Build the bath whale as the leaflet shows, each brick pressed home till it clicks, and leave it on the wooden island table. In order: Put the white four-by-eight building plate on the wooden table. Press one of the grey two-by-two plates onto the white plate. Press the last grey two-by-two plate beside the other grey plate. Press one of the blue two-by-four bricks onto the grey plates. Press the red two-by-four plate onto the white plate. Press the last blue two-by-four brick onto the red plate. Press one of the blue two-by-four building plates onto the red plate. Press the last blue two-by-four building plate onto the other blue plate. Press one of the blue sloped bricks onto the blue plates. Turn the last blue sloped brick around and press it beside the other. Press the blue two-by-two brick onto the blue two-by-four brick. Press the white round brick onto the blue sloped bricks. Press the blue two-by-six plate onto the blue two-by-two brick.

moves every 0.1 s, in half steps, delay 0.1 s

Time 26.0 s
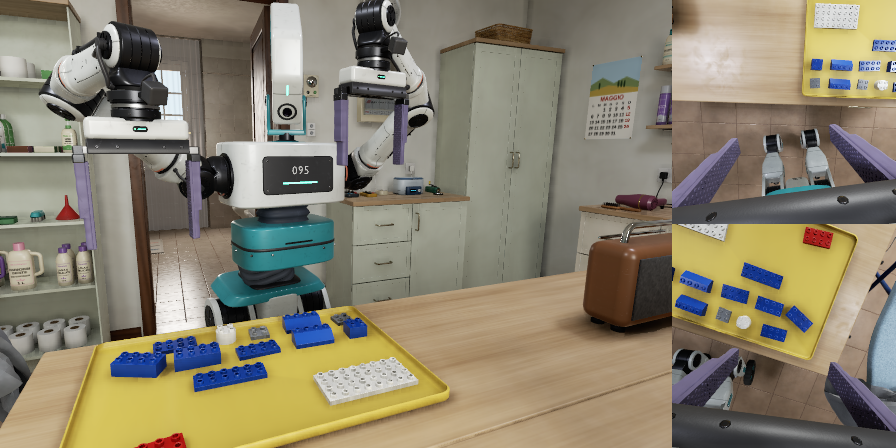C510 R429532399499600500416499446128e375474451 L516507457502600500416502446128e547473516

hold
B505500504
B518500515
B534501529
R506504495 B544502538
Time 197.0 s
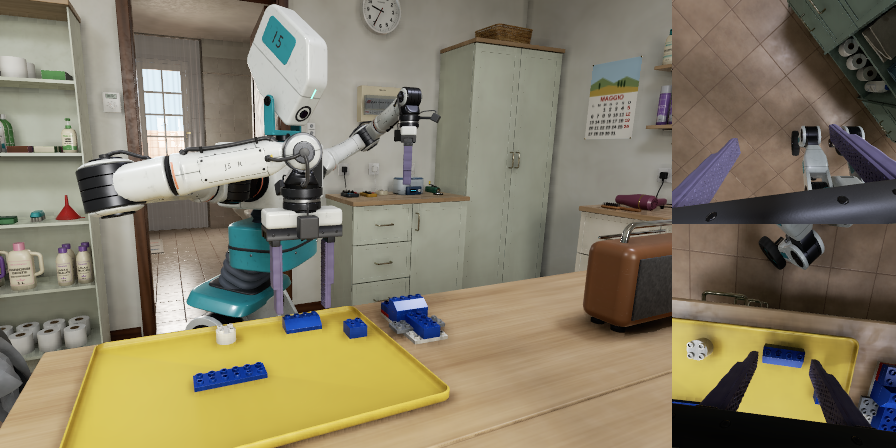C510 R484567421501600500594499535074e411514411 L555526588501600501483501401128e526488650

R500512500
R500510500
R500508500
R500508500
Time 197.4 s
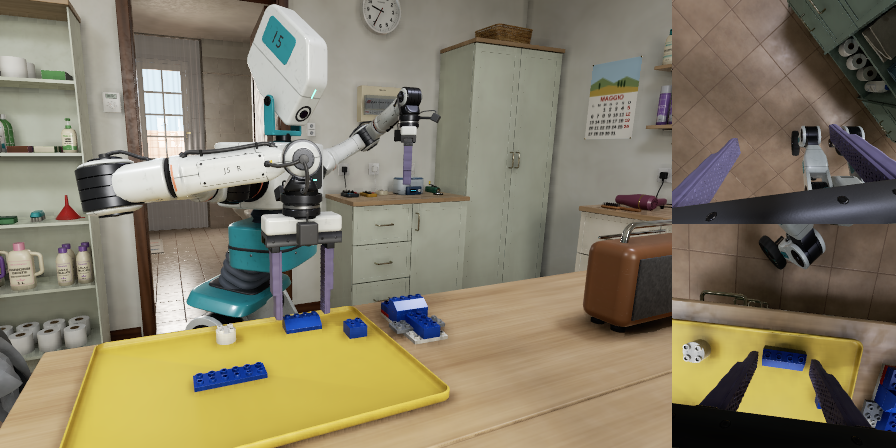C510 R484569421501600500594500535074e411514411 L555526588501600501483501401128e526488650

R500508500
R500510500
R500510500
R499510498
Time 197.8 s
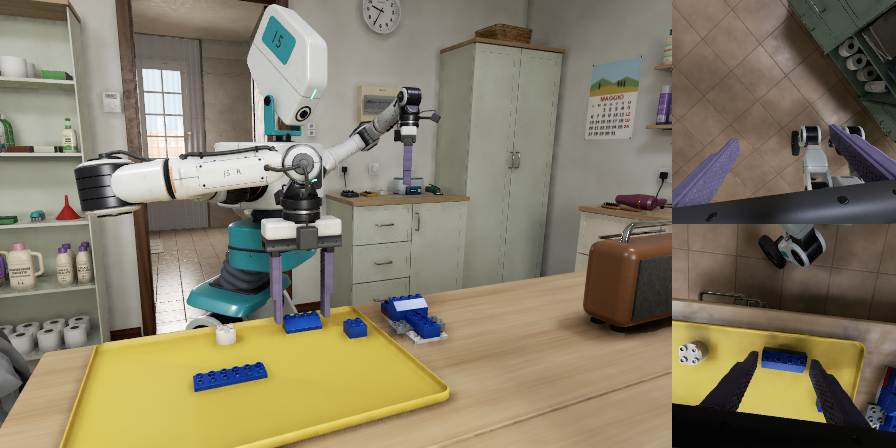C510 R484571421501600500594500535074e410514411 L555526588501600501483501401128e526488650

R500510500
hold
hold
R500500500
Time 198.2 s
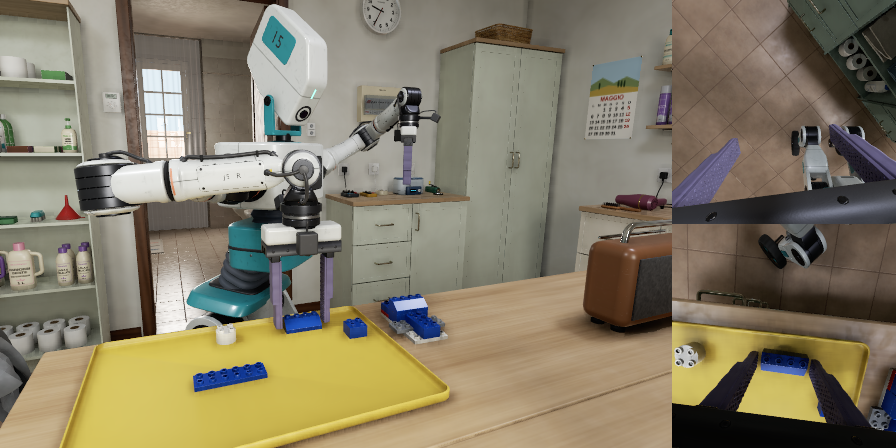C510 R484573421501600499594500535074e410514411 L555526588501600501483501401128e526488650

hold
hold
R500500500500500500460
R500500500500500500460
R500500500500500500460
hold
R500500500500500500460
R500500500500500500490
R500500500500500500490
R500500500500500500490
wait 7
R502488499
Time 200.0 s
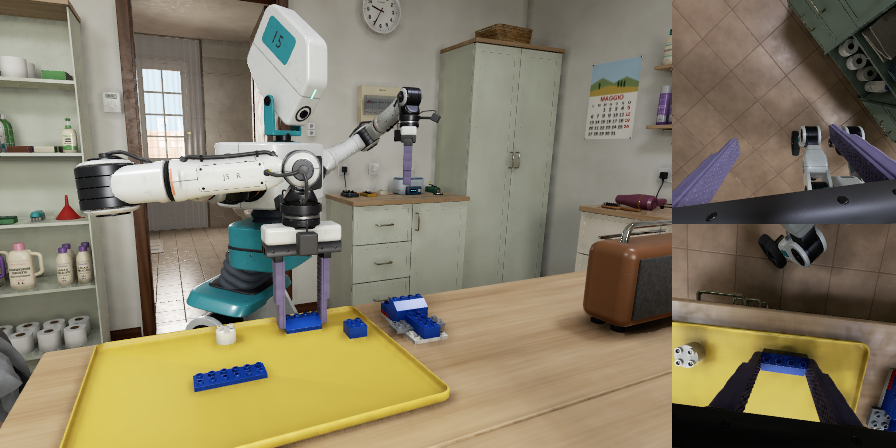C510 R484573421501600499594500535063e410514411 L555526588501600501483501401128e526488650

R502472499
R502456499
R499448498500504500500
R497458500501516502500
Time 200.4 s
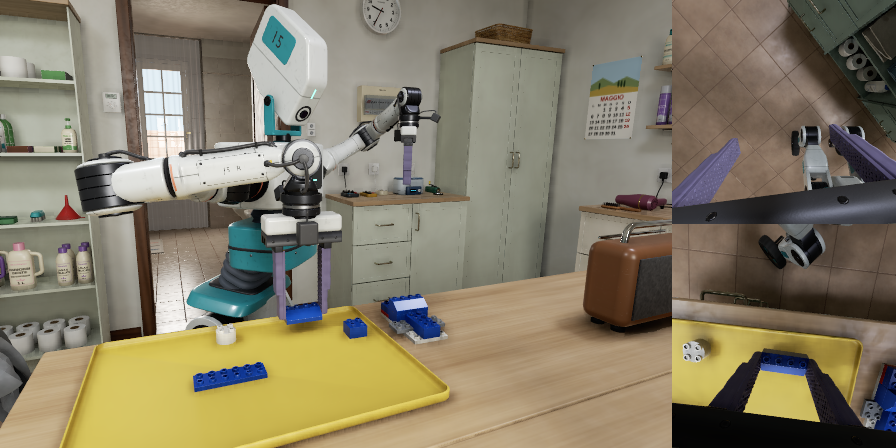C510 R484568421501600499594499535063e411514411 L555526588501600501483501401128e526488650

R500474500501528502500
R502480499500534500500
R500480500500536500500
R501480502500536500500
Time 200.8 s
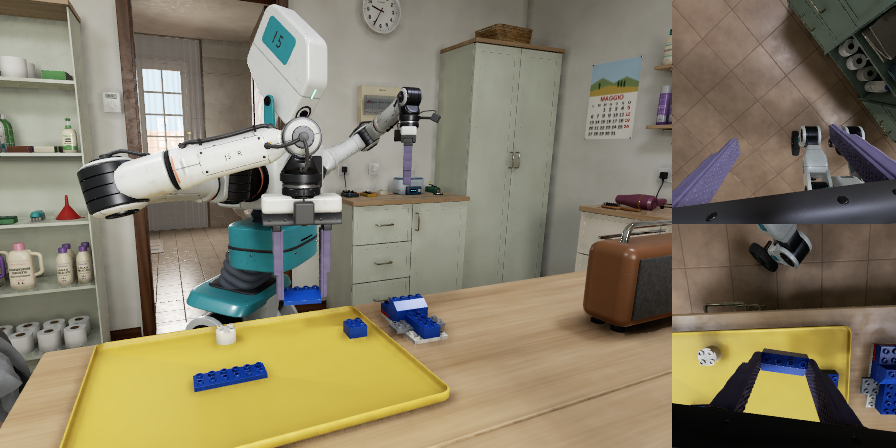C510 R484560420501600500599499517063e413514410 L555526588501600501483501401128e526488650

R504480502500534500500
R508482503500534500500
R512484505500534500500
R518488506500534500500
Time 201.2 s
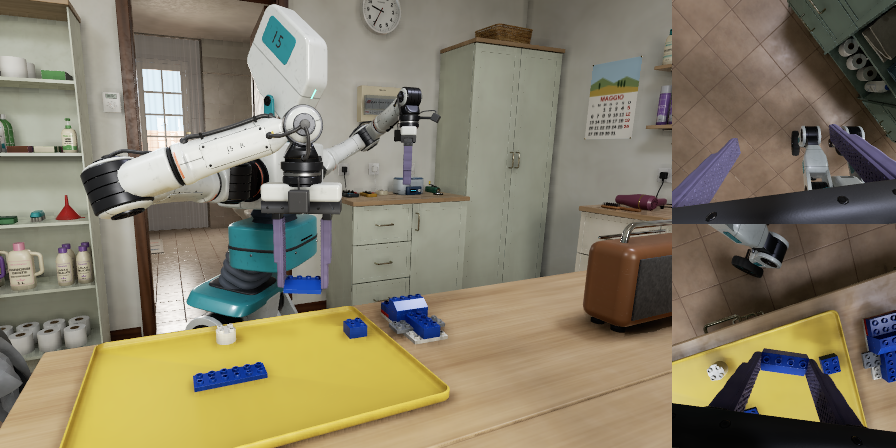C510 R485556421501600500599499489063e415514409 L555526588501600501483501401128e526488650

R519490507501536502500
R519494507500536500500
R519498507500534500500
R518500508500534500500
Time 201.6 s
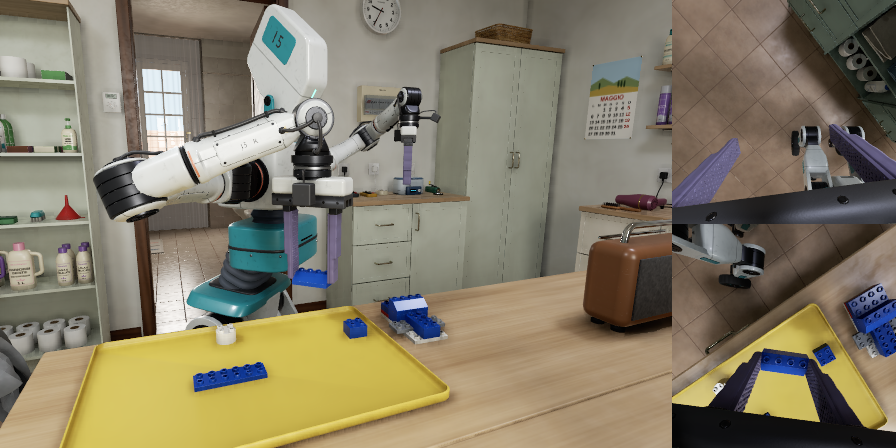C510 R489554422500600500594500466063e421515408 L555526588501600501483501401128e526488650

R519502510500534500500
R521500509500534500500
R522500507500536500500e523496496 Le498500501
R522500507500536500500
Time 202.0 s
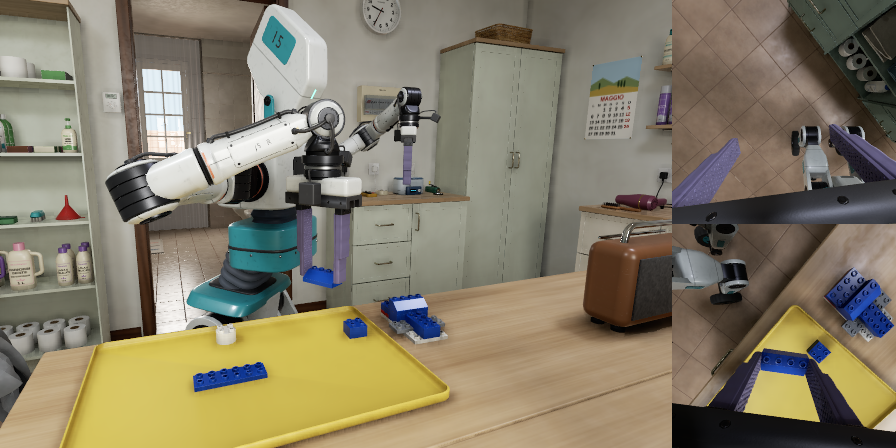C510 R493554424500600500582500442063e426515407 L555526588501600501483501401128e526488650

R521500506500534500500
R519502507500534500500
R519500507500534500500
R521500509500534500500
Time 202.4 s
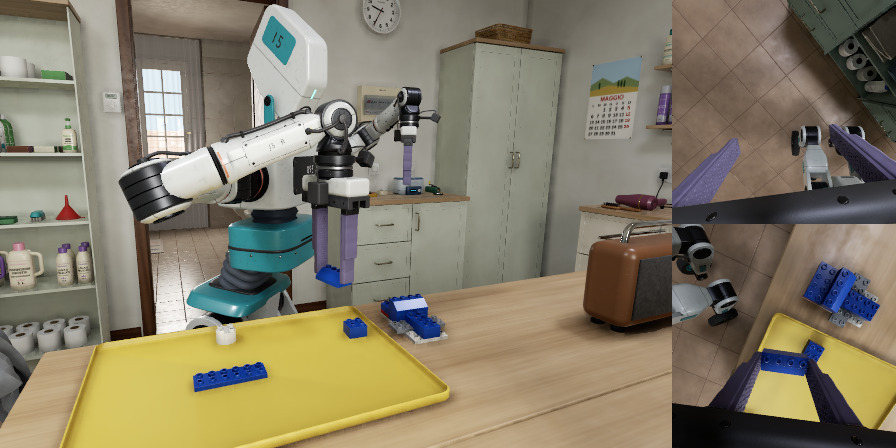C510 R499554426500600499560500420063e432515406 L555526588501600501483501401128e526488650

R521500509500536500500
R519500507500534500500
R519502507500534500500
R519502507499536498500
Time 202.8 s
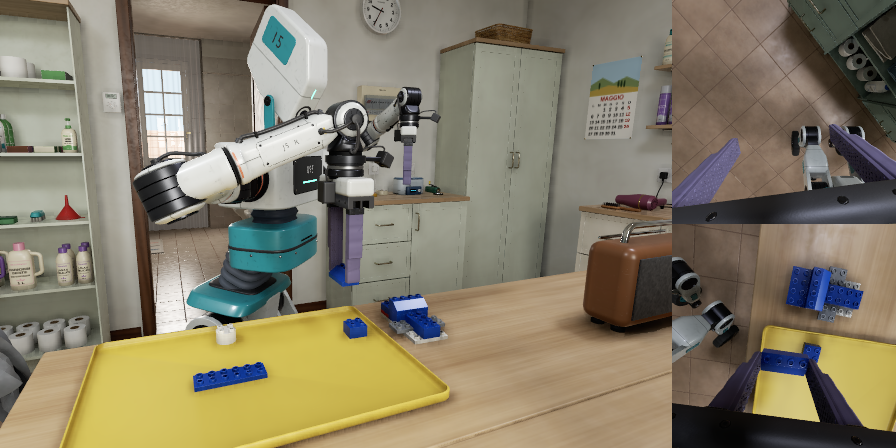C510 R503554428499600500536500407063e437515406 L555526588501600501483501401128e526488650

R519500507499534498500
R521500506500534500500
R522500507500534500500
R521498509500534500500
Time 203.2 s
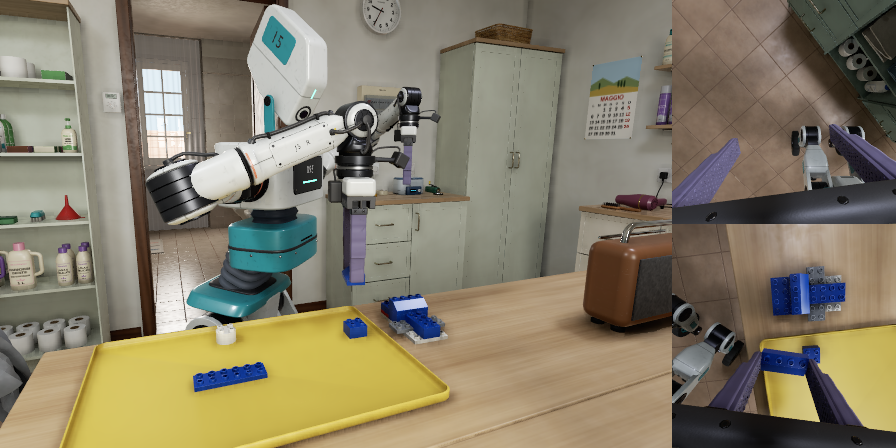C510 R507554429500600499513499401063e442515406 L555526588501600501483501401128e526488650

R519498510502536499500e518494503
R519500507502536499500
R518500506500534500500
R519500507500534500500
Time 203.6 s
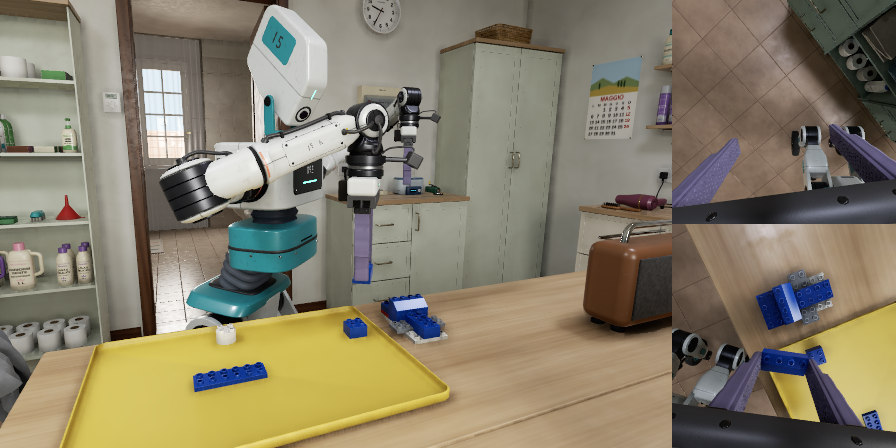C510 R513554431499600500482500402063e446514406 L555526588501600501483501401128e526488650

R519500507500534500500
R519500507500534500500
R521500506499534498500
R521500506499536498500
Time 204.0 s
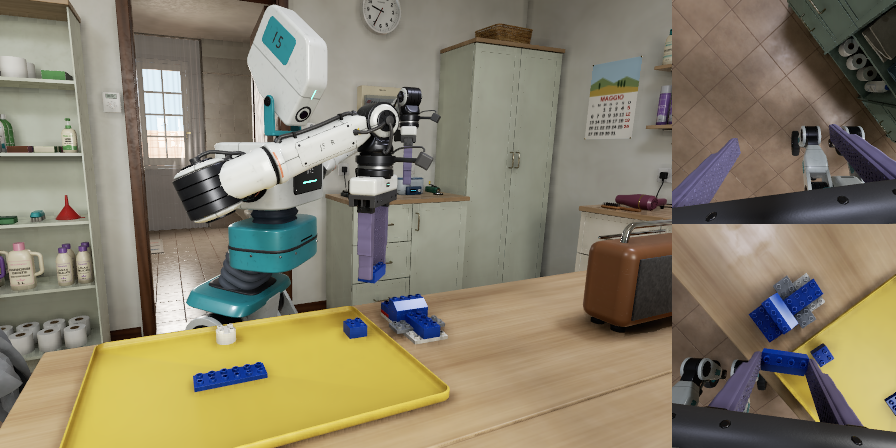C510 R517554432499600500456500410063e451514407 L555526588501600501483501401128e526488650

R519500507500536500500
R519500507500534500500e514486504
R519500507500534500500
R521498509502534499500e514486504
